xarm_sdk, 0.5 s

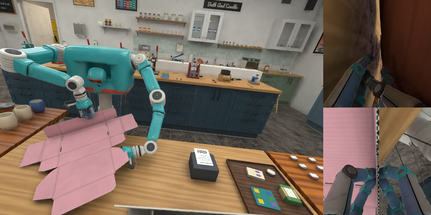R 325 30 941, -9 21 -97, -93 33 16, 3, tips 0 -8 119, 8 0 119, 0 8 119, -9 0 119. L 547 206 848, 31 -94 -17, 71 11 70, 0, tips 0 -21 113, 17 0 130, 0 -26 132, -18 0 131. Base. Camera 1075 429 1387, -91 2 -41, -2 100 9
right.set_servo_cartesian([325.3, 29.7, 940.9, 170.8, 9.4, -110.9])
right.set_gripper_position(18)
right.move_thumb(0.0, -8.3, 119.2)
right.move_index(7.7, 0.0, 119.0)
right.move_middle(0.0, 7.8, 118.8)
right.move_ring(-9.0, 0.0, 119.2)
left.set_servo_cartesian([546.6, 206.2, 847.6, 103.4, 44.3, 27.8])
left.set_gripper_position(0)
left.move_thumb(0.0, -20.9, 112.7)
left.move_index(17.3, 0.0, 130.2)
left.move_middle(0.0, -26.0, 131.6)
left.move_ring(-17.8, 0.0, 130.7)
base.move(0.0, 0.0, 0.0)

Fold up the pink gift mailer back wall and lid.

right.set_servo_cartesian([318.4, 34.1, 900.3, 174.8, 5.7, -110.0])
right.set_gripper_position(0)
right.move_thumb(-1.0, -1.0, 114.9)
right.move_index(-10.3, 4.0, 106.0)
right.move_middle(-3.0, -11.2, 104.7)
right.move_ring(15.0, 3.0, 98.2)
left.set_servo_cartesian([547.6, 206.7, 857.6, 99.0, 44.9, 23.6])
left.set_gripper_position(1)
left.move_thumb(0.0, -25.4, 108.9)
left.move_index(16.8, 0.0, 129.9)
left.move_middle(0.0, -21.0, 130.8)
left.move_ring(-17.2, 0.0, 130.8)
base.move(-0.1, 0.0, 0.0)
